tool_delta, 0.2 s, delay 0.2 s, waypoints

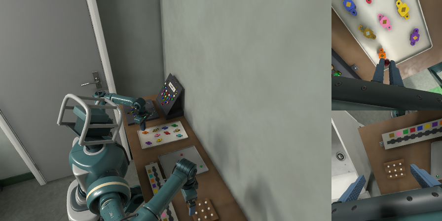R 43 888 504, 0 100 0, -31 0 95, 110. L -201 1059 1128, 1 100 0, -45 0 -89, 13. Base. Camera 1124, -3 63 78, 100 5 0

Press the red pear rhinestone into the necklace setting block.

R500500500 L419451499500500466487 B500500500
